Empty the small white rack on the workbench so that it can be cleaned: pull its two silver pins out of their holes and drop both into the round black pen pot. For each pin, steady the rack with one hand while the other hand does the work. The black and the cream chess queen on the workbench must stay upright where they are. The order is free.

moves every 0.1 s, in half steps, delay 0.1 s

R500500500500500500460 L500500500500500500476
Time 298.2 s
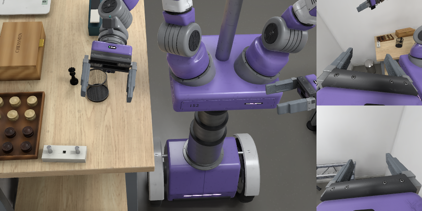C553 R475693399495518402401483501094e512668522 L582725423403519487495538592094e641670492

R491508504505502498460 L484504501502502496500
R479518510511508496460 L457512501506502492500
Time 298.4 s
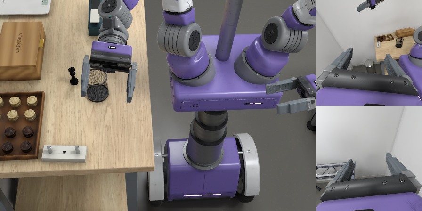C553 R475693399495518402401483501094e512668522 L582725423403519487495538592094e641670492

R465532516517512493460 L426522501511504487500
R456544521522514491460 L403530501512506486500
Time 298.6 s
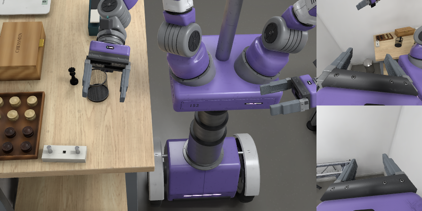C553 R473696400492523403401485504068e512667521 L576726423403523489498536593088e641670491

R451552522525516490467 L394536501511506483500
R451558522523516489500 L394540503511504483500
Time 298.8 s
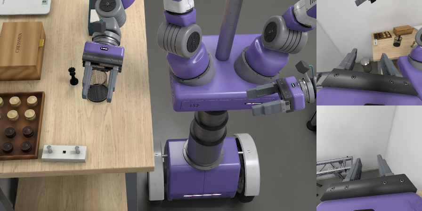C553 R468700402488532406401488508039e514667520 L565730423404528493502532595070e639670487

R455560522523514489500 L395542504512502486500
R454562524522514491500 L394544505512502486500
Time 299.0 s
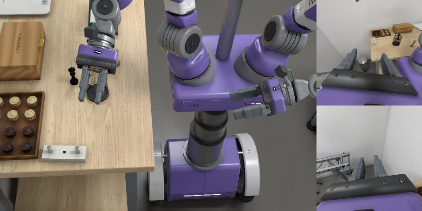C553 R463707405484540410401491513028e516666517 L554734423406534495505528596070e637671482

R455564522520514492500 L395546504509502487500
R457568523520514492500 L396548502509500487500
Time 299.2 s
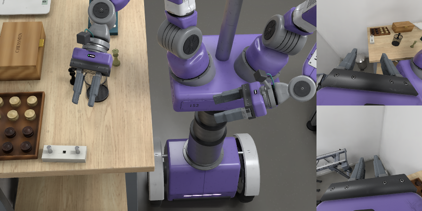C553 R458713407481548414402493517028e516665513 L543739424408539498508523597070e633672476

R457570523518514491500 L396550502509500487500
R457572523518512491500 L395550504508500488500
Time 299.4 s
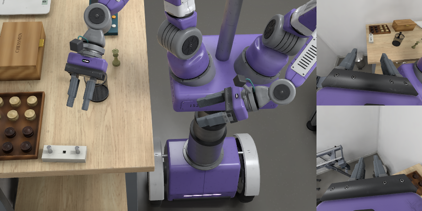C553 R453721410479554419403494522028e515665510 L532744424410544500509519598070e628674469

R458574521518512491500 L398550503508498488500
R460574522517512493500 L400552504506498487500
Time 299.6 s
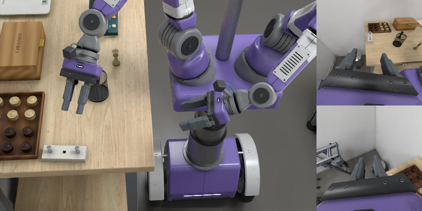C553 R449728412477560423403496526028e512665507 L521750424412547501510516598070e622676462

R462576523517512493500 L400554504505498489500
R461578525517512493500 L400556504507498490500
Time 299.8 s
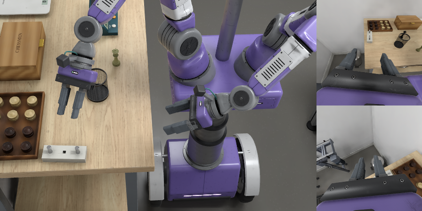C553 R445736414476565428405497530028e508665504 L510755425414551502510513599070e614679456

R462580523515512492500 L401556502507498490500
R462582523515512492500 L401556502505496489500
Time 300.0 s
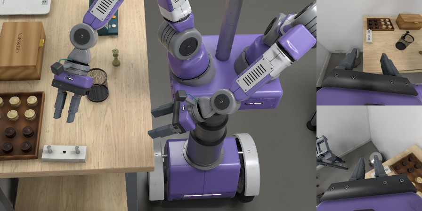C553 R440745417474570433406498534028e504666501 L500761425416554504510510599070e605683452

R462584523515512492500 L403558503504496491500
R463584524515512492500 L403560503504496491500
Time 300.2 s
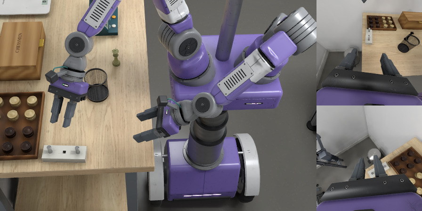C553 R436754419474574438407499538028e499667498 L489767425418557504510507599070e594687449

R465588525515512492500 L403562503504494491500
R464590527515510492500 L404562504504494491500
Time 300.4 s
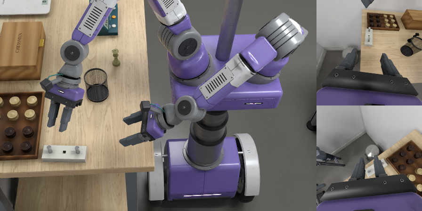C553 R432763422474578444409499542028e493670494 L479773426420560504509505599070e583693448

R464594527513510491500 L404562504504494491500
R465596525513512491500 L405564502504492491500
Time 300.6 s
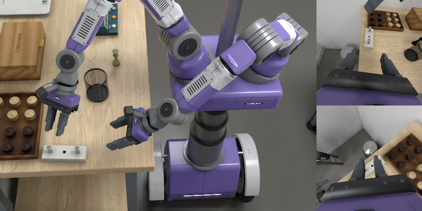C553 R428772424474582449411500545028e487673491 L469780426422563504507503600070e572698450

R470586523513512493500 L418558504502492492500
R477570520512510495500 L436546504501494494500
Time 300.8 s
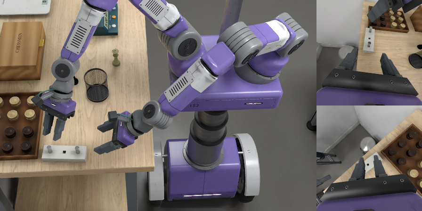C553 R425783427475585454413501549028e481677488 L459787426424565503504501600070e561705454

R486546515508506497500 L457530501
R495526506 L478516500501496498500
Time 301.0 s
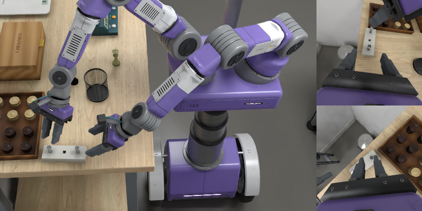C553 R422790429475587458414500551028e476681485 L453791427426567502503500600070e553712458

R498510504500502500500 L492506498
hold
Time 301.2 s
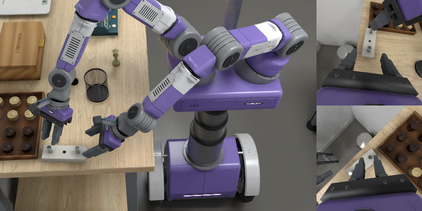C553 R422792429475588459415500552028e474683484 L451793427426567501502500600070e550715459

hold
L501500498
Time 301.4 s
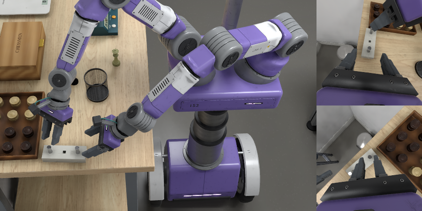C553 R422792430475588459415500552028e474683484 L451793427426567501501500600070e550715460

hold
hold
R496516494 L491526500
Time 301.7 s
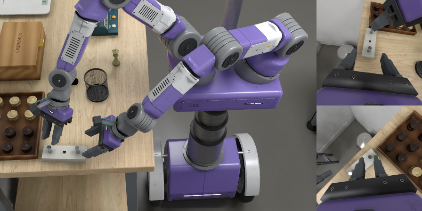C553 R422792430475588459415500552028e474683484 L451793427426567501501500600070e550715460

R492534489 L482550500
R491544487 L479566501
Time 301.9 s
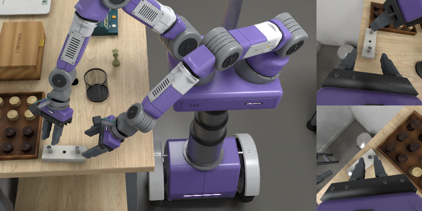C553 R422793429475588459415500552028e473683484 L450794427426567501501500600070e549717460

R492540489 L484558501500500500460
R496528494 L493544501500500500460
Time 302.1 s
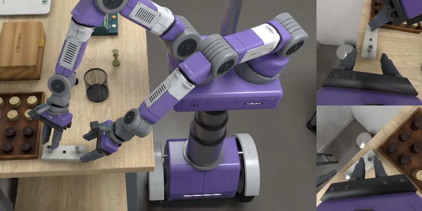C553 R421798428475588459415500552028e470687483 L448801427426567501501500600070e547723459

R498518499 L497528501499500502460
R499508497 L498514499
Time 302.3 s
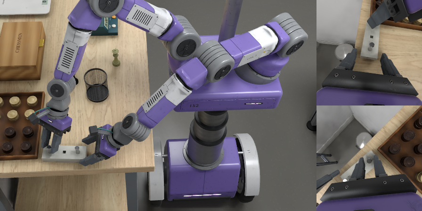C553 R420801427475588459415500552028e467689482 L447806427426567501501500600070e546728459

L500506500500500500460
L500498500500500500460
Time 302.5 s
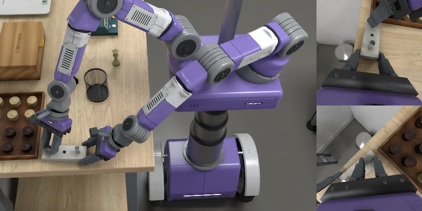C553 R420802427475588459415500552028e467690482 L447808427426567501501500600050e546730458

R502500501500500500472 L500498500500500500490
L500498500500500500490
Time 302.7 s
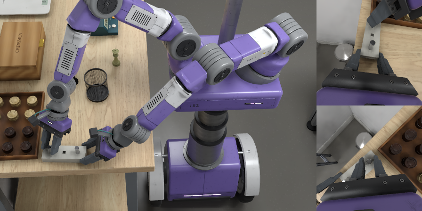C553 R420802427475588459415500552028e467690482 L447808427426567501501500600049e546730458

L500500500500500500490
hold
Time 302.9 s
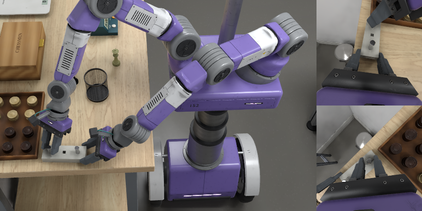C553 R420802427475588459415500552028e467690482 L447808427426567501501500600049e546730458

hold
hold
hold
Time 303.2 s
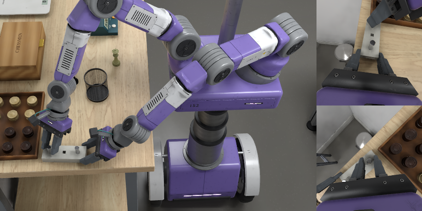C553 R420802427475588459415500552028e467690482 L447808427426567501501500600049e546730458

hold
hold
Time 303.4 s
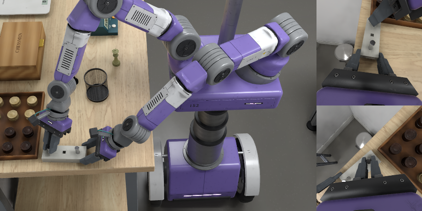C553 R420802427475588459415500552013e467690482 L447808427426567501501500600049e546730458

hold
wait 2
R500492500
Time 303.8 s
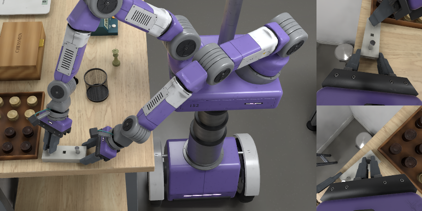C553 R420802427475588459415500552012e467690482 L447808427426567501501500600049e546730458

R500482500
R501466498
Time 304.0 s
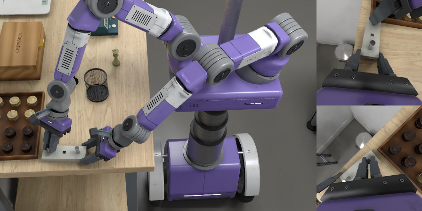C553 R420801427475588459415500552012e467690482 L447808427426567501501500600049e546730458

R502456501
R507444508
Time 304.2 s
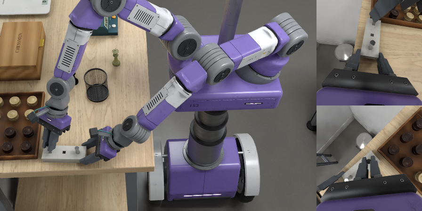C553 R420797427475588459415500552012e469688482 L447808427426567501501500600049e546730458

R508440515
R505458512
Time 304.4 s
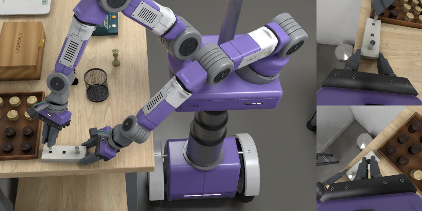C553 R421791428475588459415500552012e473684482 L447808427426567501501500600049e546730458

R502486505 L500498500
R499502502501500498500
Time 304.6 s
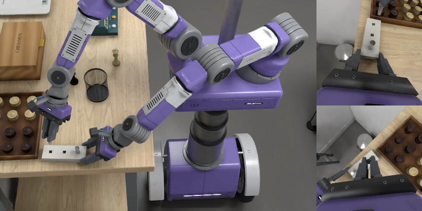C553 R422787429475588459415500552012e477681483 L447808427426567501501500600049e546730458

hold
hold
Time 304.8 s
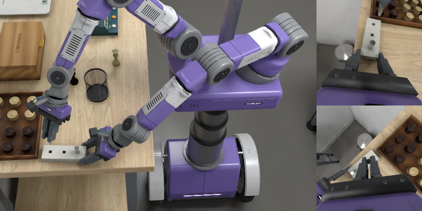C553 R421788429475588459415500552012e477681483 L447808427426567501501500600049e546730458

R511482519502496501500
R521468542502492501500
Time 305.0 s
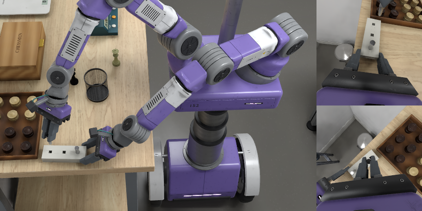C553 R422787429476588459415500552012e477681483 L447808427426567501501500600049e546730458

R533458568500488500500
R542458586501486498500
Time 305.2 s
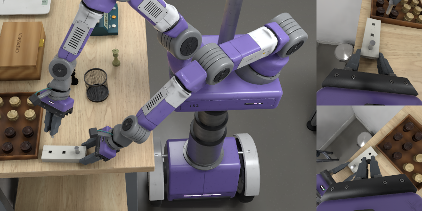C553 R424783435477588459413500549012e480678486 L447808427426567501501500600049e546730458

R546462592503484499500
R548470596504484497500 L500500500
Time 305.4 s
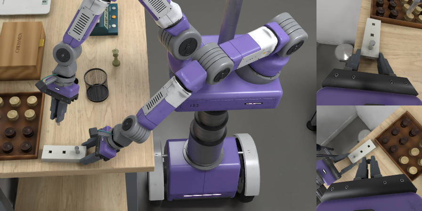C553 R429779445479588458410500544012e486674492 L447808427426567501501500600049e546730458

R549476598504486497500
R551482599501486498500
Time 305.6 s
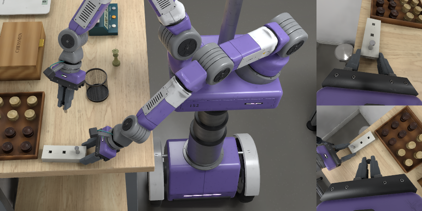C553 R434776455482589458408500539012e492670497 L447808427426567501501500600049e546730458

R551488599501484498500e548484520
R551492599504484497500
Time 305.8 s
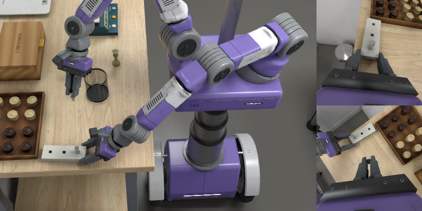C553 R439774465484589457406500534012e498668500 L447808427426567501501500600049e546730458

R550498601504484497500
R550502597503484499500
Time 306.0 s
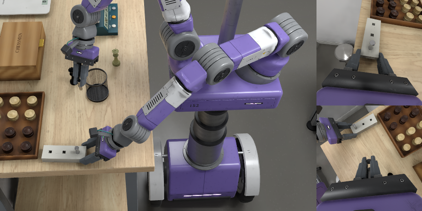C553 R445773476487590457404500529012e503666502 L447808427426567501501500600049e546730458

R542506581503486499500
R531506563503490499500
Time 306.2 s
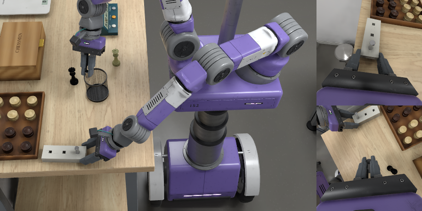C553 R450773486489590457403499524012e506666503 L447808427426567501501500600049e546730458

R519506538501494498500
R511504519501496498500
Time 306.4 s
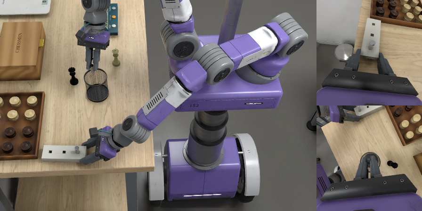C553 R452774491491590457402499521012e507665504 L447808427426567501501500600049e546730458

hold
R501500503
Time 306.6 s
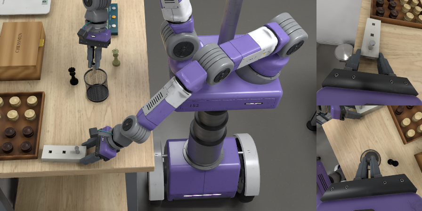C553 R453774493492590457402500519012e506666504 L447808427426567501501500600049e546730458

hold
hold
R499526502
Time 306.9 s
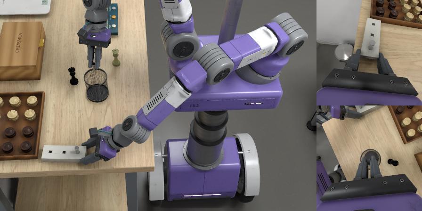C553 R453774493492590458402500519012e506666504 L447808427426567501501500600049e546730458

R501550503
R500562500
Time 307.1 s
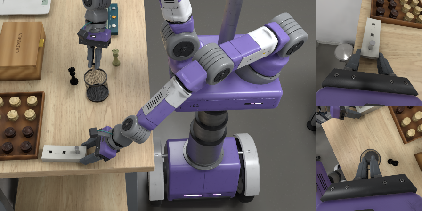C553 R453776493492590458402500519012e504666504 L447808427426567501501500600049e546730458

R500556500
R502542501
